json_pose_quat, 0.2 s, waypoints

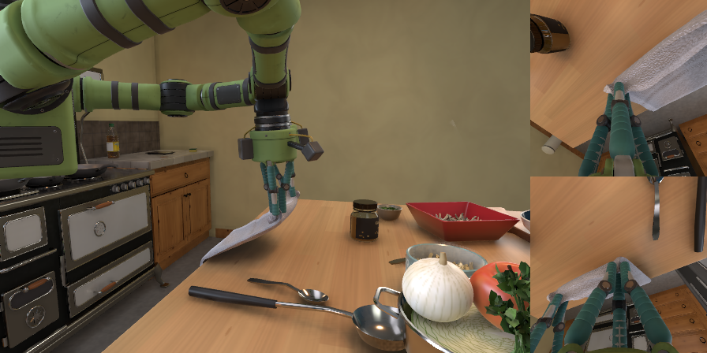R 447 -207 115, 7 0 -100, -70 -71 -5, 7. L 544 -103 119, 15 -11 -98, -86 -51 -8, 7. Camera 121 -745 271, 48 86 -15, 87 -49 0
{"right": {"position": [0.447, -0.207, 0.115], "rotation": [0.015, -0.924, 0.380, -0.031], "gripper": 0.007}, "left": {"position": [0.544, -0.103, 0.119], "rotation": [0.011, 0.863, -0.496, 0.095], "gripper": 0.007}}

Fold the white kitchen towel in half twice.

{"right": {"position": [0.476, -0.243, 0.125], "rotation": [0.010, -0.923, 0.382, -0.034], "gripper": 0.004}, "left": {"position": [0.572, -0.139, 0.127], "rotation": [0.023, 0.857, -0.491, 0.154], "gripper": 0.004}}
